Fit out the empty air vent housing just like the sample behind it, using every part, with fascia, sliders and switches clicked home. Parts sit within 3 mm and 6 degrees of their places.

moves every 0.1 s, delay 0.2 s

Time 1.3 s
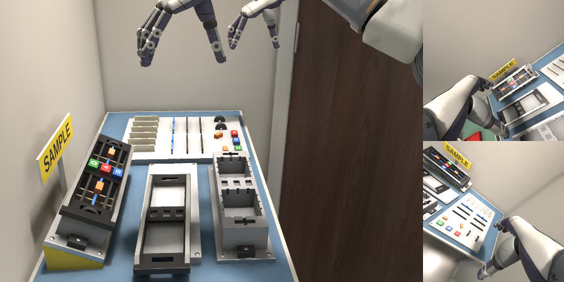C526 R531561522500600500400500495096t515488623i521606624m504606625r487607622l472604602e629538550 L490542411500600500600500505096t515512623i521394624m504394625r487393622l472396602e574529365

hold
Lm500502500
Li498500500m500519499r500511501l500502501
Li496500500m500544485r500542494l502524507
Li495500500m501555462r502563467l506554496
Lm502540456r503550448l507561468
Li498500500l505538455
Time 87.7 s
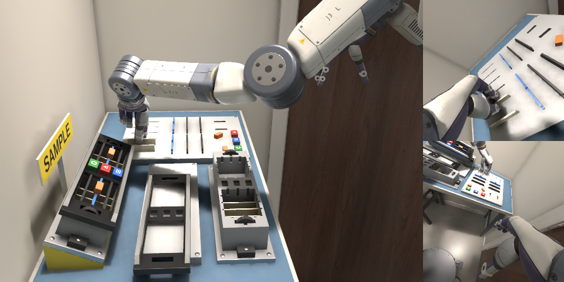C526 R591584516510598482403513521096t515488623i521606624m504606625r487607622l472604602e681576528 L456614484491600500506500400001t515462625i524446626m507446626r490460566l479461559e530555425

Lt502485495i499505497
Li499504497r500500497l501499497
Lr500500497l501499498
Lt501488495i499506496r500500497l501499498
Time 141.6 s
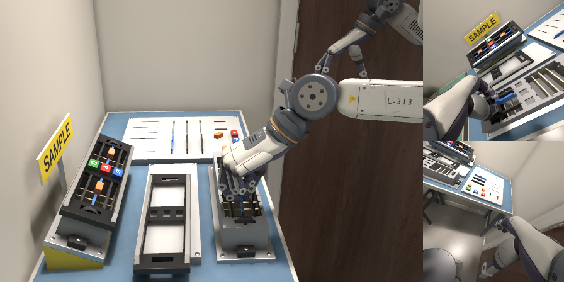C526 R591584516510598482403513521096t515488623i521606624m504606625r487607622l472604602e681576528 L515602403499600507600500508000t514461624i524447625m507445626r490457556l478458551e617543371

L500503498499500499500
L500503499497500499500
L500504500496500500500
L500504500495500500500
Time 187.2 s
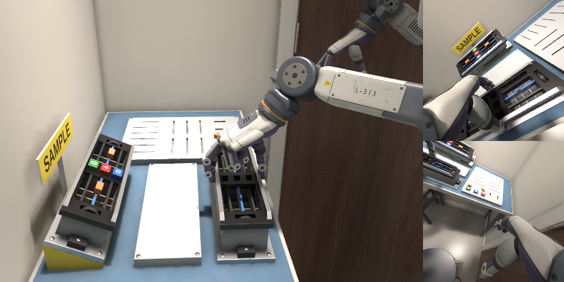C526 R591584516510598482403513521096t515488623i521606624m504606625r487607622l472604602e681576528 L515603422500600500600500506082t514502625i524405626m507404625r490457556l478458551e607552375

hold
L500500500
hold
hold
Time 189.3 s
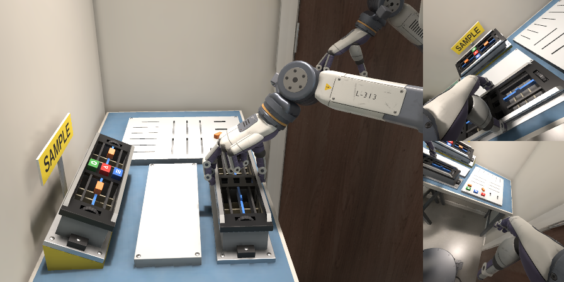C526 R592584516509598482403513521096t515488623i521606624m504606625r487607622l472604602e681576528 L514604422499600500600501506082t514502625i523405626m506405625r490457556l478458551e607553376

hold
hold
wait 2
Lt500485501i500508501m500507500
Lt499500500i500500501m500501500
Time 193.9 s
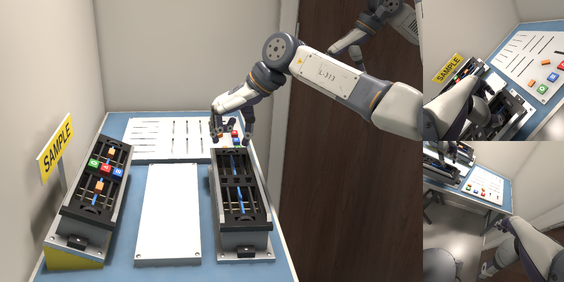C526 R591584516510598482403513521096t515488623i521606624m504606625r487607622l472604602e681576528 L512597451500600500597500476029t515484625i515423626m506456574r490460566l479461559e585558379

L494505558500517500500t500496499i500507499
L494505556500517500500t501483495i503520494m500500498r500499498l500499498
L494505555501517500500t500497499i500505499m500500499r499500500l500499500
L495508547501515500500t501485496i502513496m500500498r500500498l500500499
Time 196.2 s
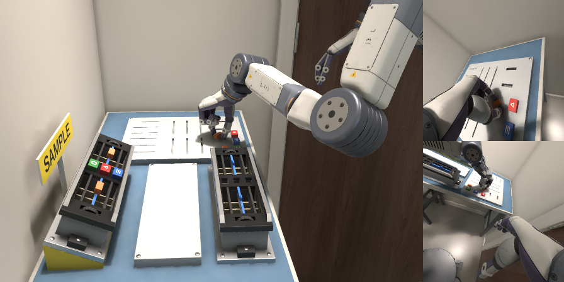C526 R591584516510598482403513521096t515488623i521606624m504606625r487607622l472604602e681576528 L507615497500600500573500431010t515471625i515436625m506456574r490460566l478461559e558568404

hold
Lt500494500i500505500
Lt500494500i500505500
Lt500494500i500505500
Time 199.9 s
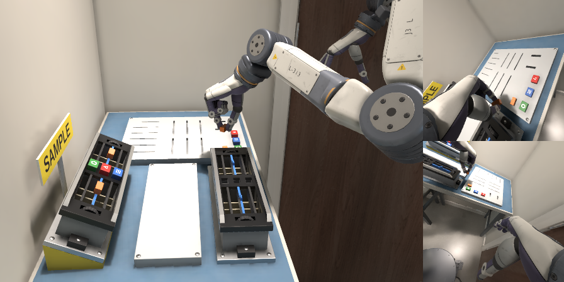C526 R591584516509598481403513521096t515488623i521606624m504606625r487607622l472604602e681576528 L510597466500600501589501454001t515464624i516442625m507455562r490458556l478459551e572558382

L505499443500485500500
L506499443500486500500
L506499443500486500500
L506499443499485501500e545489498
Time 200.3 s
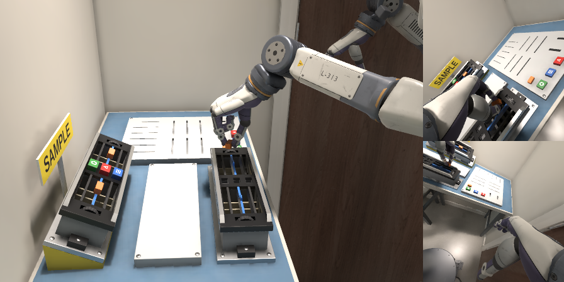C526 R591584516509598481403513521096t515488623i521606624m504606625r487607622l472604602e681576528 L512596443499600500596501473001t515464624i516442625m507455562r490458556l478459551e590552373

L506499443500485500500e543492502
L506500447500486500500e536491502
L505501453499488500500e526488499
L503508467499492501500
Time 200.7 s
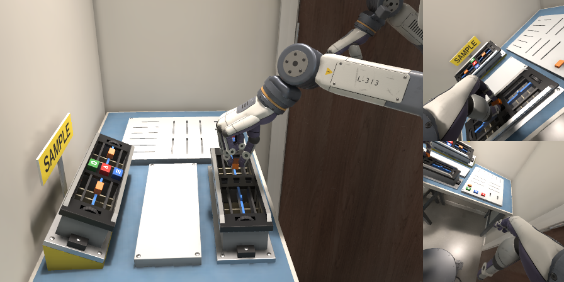C526 R591584516510598482403513521096t515488623i521606624m504606625r487607622l472604602e681576528 L514596420499600500600501492001t515464624i516442625m507455562r490458556l478459551e607547370

L501514481500495500500
L501512491
hold
hold
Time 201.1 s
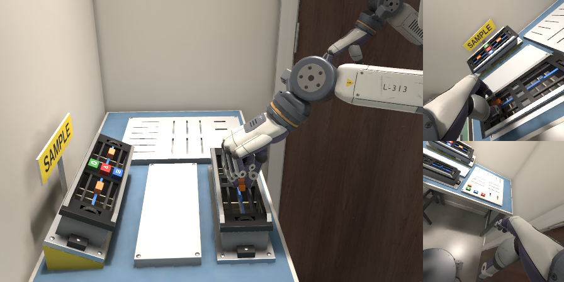C526 R591584516509598482403513521096t515488623i521606624m504606625r487607622l472604602e681576528 L516598406499600500600501505001t515464624i516442625m507455562r490458556l478459551e615544371

hold
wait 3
L499500499500499501500
L499501499500498501500
hold
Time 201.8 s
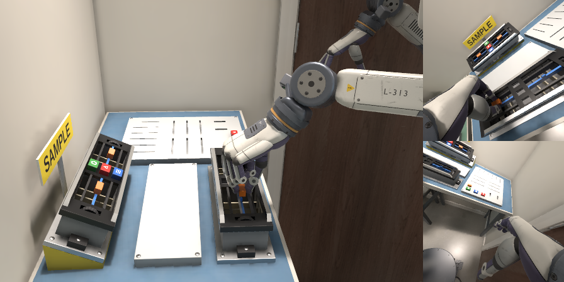C526 R591584516510598482403513521096t515488623i521606624m504606625r487607622l472604602e681576528 L516600405499600500600501506001t515464624i516442625m507455562r490458556l478459551e616544371

L500502500
L500503500
L500503500
L500503500
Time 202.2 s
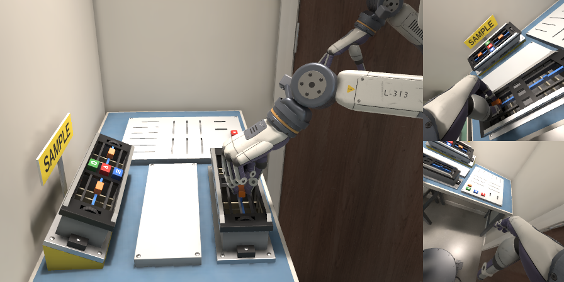C526 R591584516510598482403513521096t515488623i521606624m504606625r487607622l472604602e681576528 L515600405498600500600502507001t515464624i516442625m507455562r490458556l478459551e616545372

L500503500
L500503500
L500503500
hold
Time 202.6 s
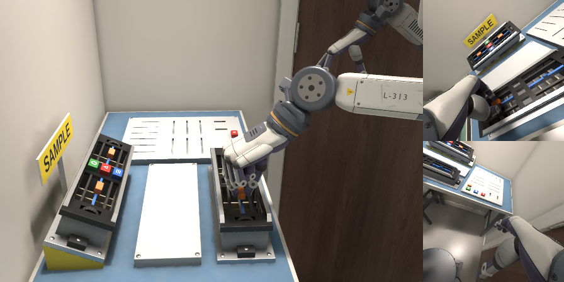C526 R591584516510598482403513521096t515488623i521606624m504606625r487607622l472604602e681576528 L515601405498600500600502507001t515464624i516442625m507455562r490458556l478459551e616545372

hold
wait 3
L500501500
Lt501491497i501509497r500499500
L500501500t500497499i500503499
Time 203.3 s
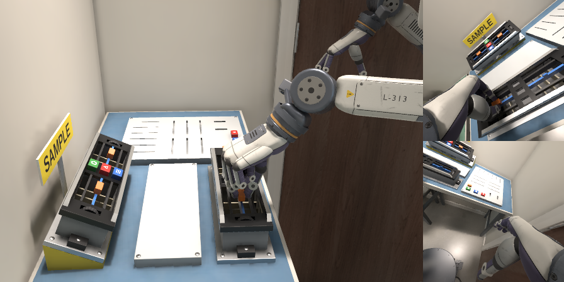C526 R591584516510598482403513521096t515488623i521606624m504606625r487607622l472604602e681576528 L515602405498600500600502507001t515464624i516442625m507455562r490458556l478459551e616546373

L500501500t500501500i500499500r500501500
Lt500503500i500497500r500501500
Lt500505500i499495500
Lt500506500i499494500m500501505r500500503l500500503
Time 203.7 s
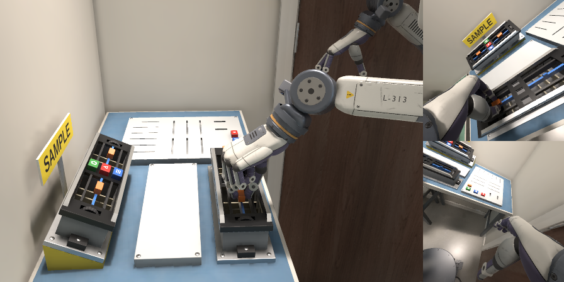C526 R591584516510598482403513521096t515488623i521606624m504606625r487607622l472604602e681576528 L515602405498600500600502507002t515465624i516441625m507455562r490457556l478459551e616546373

Lt500504500i499496500m500501504r500501504l500501503
Lm500501508r500501507l501502506
Lm500500505
Lr500501504l500500503
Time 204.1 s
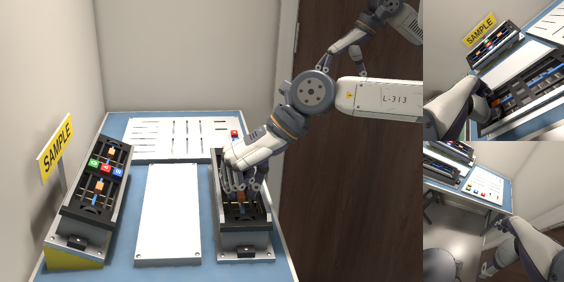C526 R591584516510598482403513521096t515488623i521606624m504606625r487607622l472604602e681576528 L515603405498600500600502507010t515471624i515435625m507456566r490459559l478459553e616546373

Lm499500502l500500502
Lm499500502r500500502l500500502
Lm500500502
Lm500500502
Lm500500502
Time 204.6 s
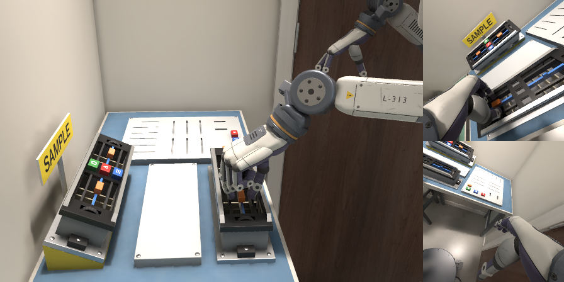C526 R591584516510598482403513521096t515488623i521606624m504606625r487607622l472604602e681576528 L515603405498600500600502507011t515471624i515435625m506456572r491460565l479461559e616546373

Lm500500502
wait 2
L500490501
L500481502i500501500
L500477510t501492498i501508498m500500499r499500499
L499481519t500497500i500503500m499500500r499500500
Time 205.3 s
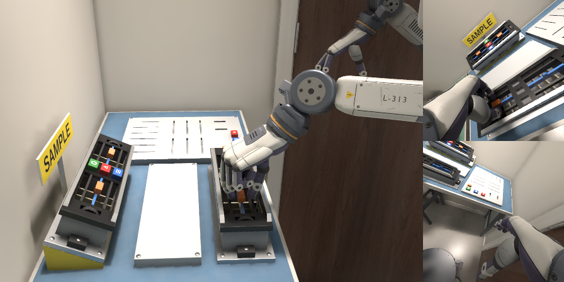C526 R591584516510598482403513521096t515488623i521606624m504606625r487607622l472604602e681576528 L515602405498600500600502507011t515471624i515435625m506457574r491460566l479461559e616546373

L497490533t501490497i501510497m500500499r500500499l500500499
L496498543t500503501i500498501m500500501r500500501l500500501
L496502551500500499500t501493498i501507498m500500499r500500499l500500499e473530518
L496503555t499505502i499495502m500500501r500500501l500500501e466527517
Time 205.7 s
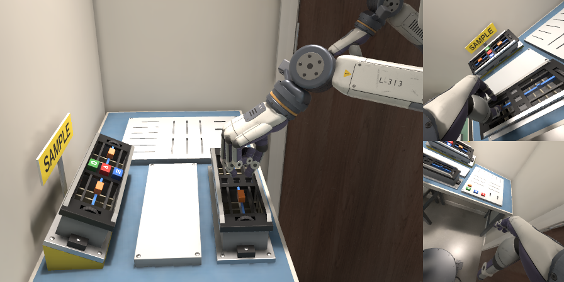C526 R591584516510598482403513521096t515488623i521606624m504606625r487607622l472604602e681576528 L515594412498600500600502507002t515466623i516440624m506457574r490460565l479461559e613548373

L496504556e465528522
L496504557
L496503556500500499500t500502500
L496503556
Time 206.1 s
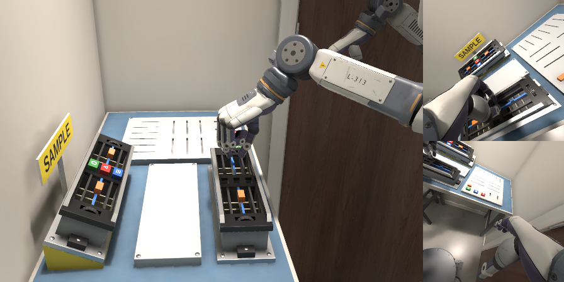C526 R591584516510598482403513521096t515488623i521606624m504606625r487607622l472604602e681576528 L514595433498600500600502507004t515467624i516440625m506457574r490460566l478461560e602559381

L496503556
L496504554500501499500
L497506550e477516538
L497509543e482512532
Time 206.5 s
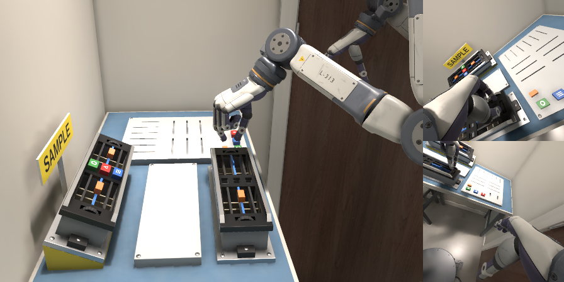C526 R591584516510598482403513521096t515488623i521606624m504606625r487607622l472604602e681576528 L512597456499600500600501507006t515469624i515438626m506457575r490460566l478461560e590571397

L498515531e491507523
L499521520e498504513
L500525510e499500500
L500524503e499499495
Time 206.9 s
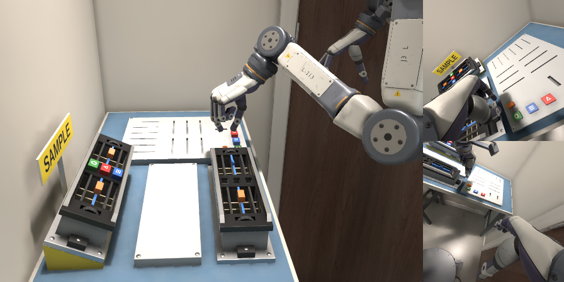C526 R591584516510598482403513521096t515488623i521606624m504606625r487607622l472604602e681576528 L511600473500600499600500507006t515469624i515438626m506457575r490460566l478461560e583576410

L500516500e500498495
hold
hold
hold
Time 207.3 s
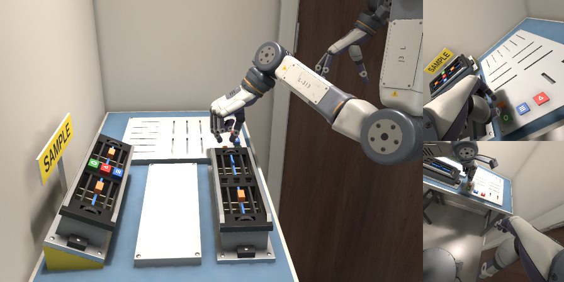C526 R591584516510598482403513521096t515488623i521606624m504606625r487607622l472604602e681576528 L511609476500600500600500507006t515469624i515438626m506457575r490460566l478461560e583576410

hold
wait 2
L500505500500497500500
L500510500500494500500
L500513501
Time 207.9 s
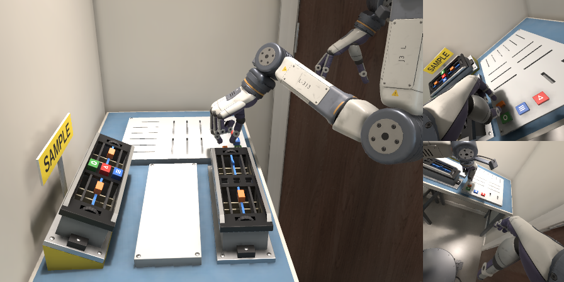C526 R591584516510598482403513521096t515488623i521606624m504606625r487607622l472604602e681576528 L511609476500600500600500507006t515469624i515438626m506457575r490460566l478461560e583576410

L499513500
hold
L500504499
hold
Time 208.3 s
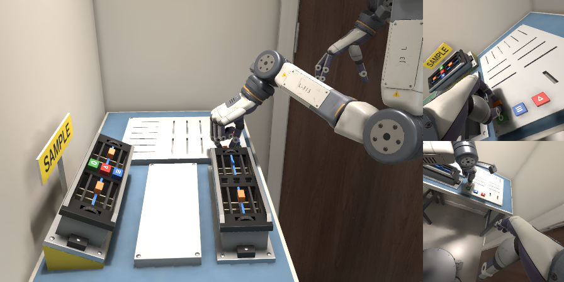C526 R591584516510598482403513521096t515488623i521606624m504606625r487607622l472604602e681576528 L511614476500600500599500512006t515469624i515438626m506457575r490460566l478461560e585577412

Lt500496500i501506500
hold
Lt500496501i501507500
Lt500499500i500503499
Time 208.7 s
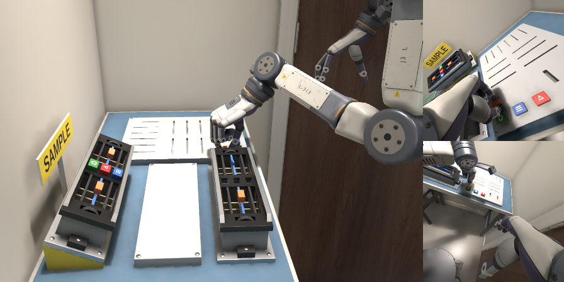C526 R591584516510598482403513521096t515488623i521606624m504606625r487607622l472604602e681576528 L511615476500600500599500512003t515467624i516441626m506457575r490460566l478461560e585577411

Lt501495498i501507497m500500499r500500499l501500499
L500500500t501489496i502511496m500500497r500500497l501500497
Lt501486495i502512495
Lm500500497r500500497l501500497
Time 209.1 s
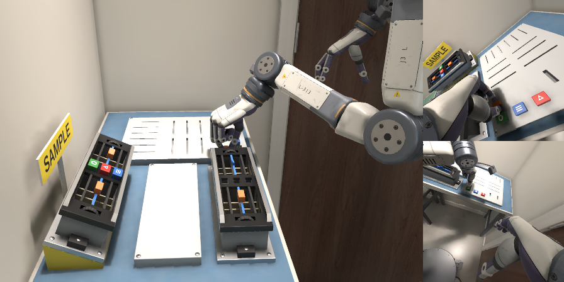C526 R591584516510598482403513521096t515488623i521606624m504606625r487607622l472604602e681576528 L511615476500600500599500512002t515467624i516444625m506457574r490460566l479461559e585577411

Lt502487496i502513495m500500497r500500497l501500498
Li502513496m500500497r500500497l500500498
Lm500500497r500500497l500500498
hold
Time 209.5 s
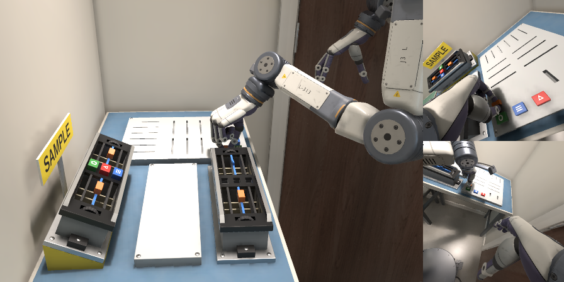C526 R591584516510598482403513521096t515488623i521606624m504606625r487607622l472604602e681576528 L511614476500600500599500512000t515465624i516444625m506456570r490460562l479461556e585577411

L500495500m500500497r500499497l500499498
L500485500
L500476500m500500497r500499498l500499498
L500471499
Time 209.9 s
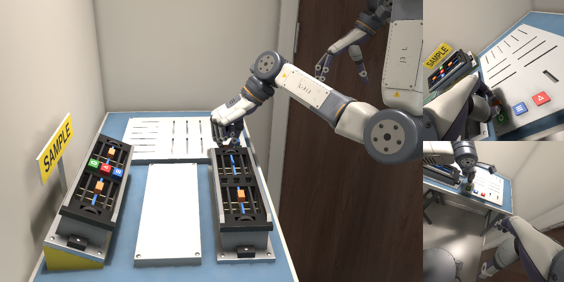C526 R591584516510598482403513521096t515488623i521606624m504606625r487607622l472604602e681576528 L511613476500600500599500512001t515466624i516444626m506456567r490460559l479460553e585577411

L500471495m500500497r499499498l500499498
L500473490
L501479483e497496487
L502487478500501500500m500499499r500498499
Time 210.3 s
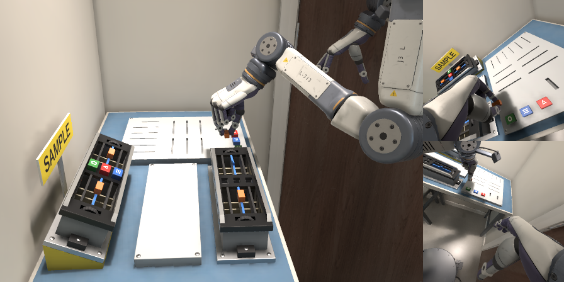C526 R591584516510598482403513521096t515488623i521606624m504606625r487607622l472604602e681576528 L511602474500600500599500512001t515466624i516444626m507456564r490459557l478459551e583577412

L501493480
L501497490
hold
hold
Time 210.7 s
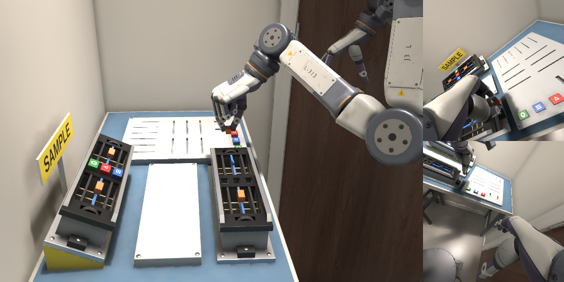C526 R591584516510598482403513521096t515488623i521606624m504606625r487607622l472604602e681576528 L511597467500600500599500511001t515465624i516444626m507455562r490457555l478458551e583575406

hold
L501500489500501500500
L502499476
L503498462500502501500
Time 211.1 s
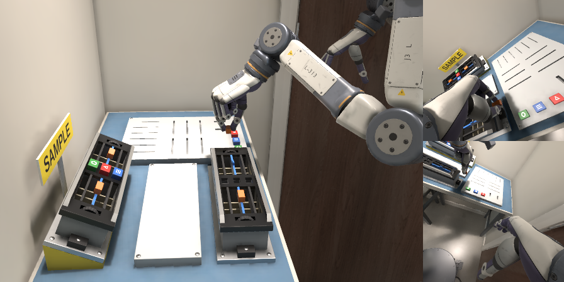C526 R591584516510598482403513521096t515488623i521606624m504606625r487607622l472604602e681576528 L511597467500600500599500511001t515465624i516444626m507455562r490457555l478458551e583575406

L503498454500502501500
L504498450500502501500e524474457
L504499451500502501500
L503506464
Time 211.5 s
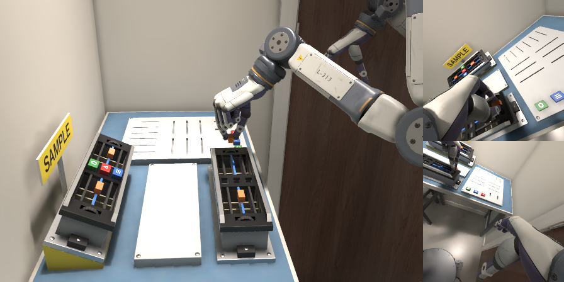C526 R591584516509598481403513521096t515488623i521606624m504606625r487607622l472604602e681576528 L512596452499600500600501508001t515465624i516444626m507455562r490457555l478458551e590570394

L501513477
L500511490
L500505497
hold
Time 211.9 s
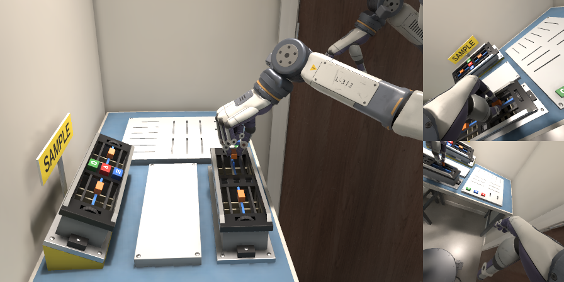C526 R591584516509598482403513521096t515488623i521606624m504606625r487607622l472604602e681576528 L513599438498600500600502507001t515465624i516444626m507455562r490457555l478458551e598561383

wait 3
L500500500
hold
hold
L500500500500499500500
L500500500500498500500
